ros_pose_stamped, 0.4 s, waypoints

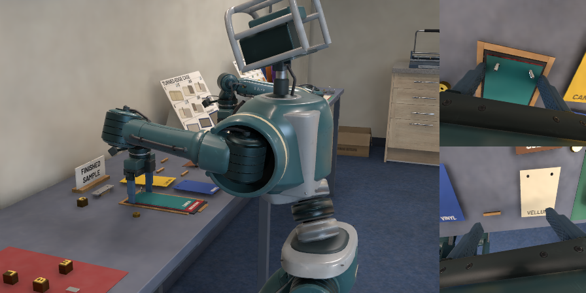R 308 -389 116, -2 0 -100, 10 -99 0, 109. L 474 -63 16, 2 1 -100, -2 -100 -1, 89. Base. Camera -267 1193 557, 35 -90 -26, -93 -36 0
right_pose: {position: {x: 0.3081, y: -0.3892, z: 0.1164}, orientation: {x: -0.999, y: -0.051, z: 0.009, w: 0.000}}
right_gripper: {position: 0.1089}
left_pose: {position: {x: 0.4741, y: -0.0631, z: 0.0157}, orientation: {x: -1.000, y: 0.012, z: -0.008, w: 0.004}}
left_gripper: {position: 0.0890}
base: {forward: 0.0000, left: 0.0000, turn_left: 0.000}

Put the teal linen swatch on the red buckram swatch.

right_pose: {position: {x: 0.3081, y: -0.3891, z: 0.1164}, orientation: {x: -0.999, y: -0.051, z: 0.009, w: 0.000}}
left_pose: {position: {x: 0.4741, y: -0.0631, z: 0.0158}, orientation: {x: -1.000, y: 0.012, z: -0.009, w: 0.002}}
left_gripper: {position: 0.1029}
base: {forward: -0.0001, left: -0.0001, turn_left: 0.000}
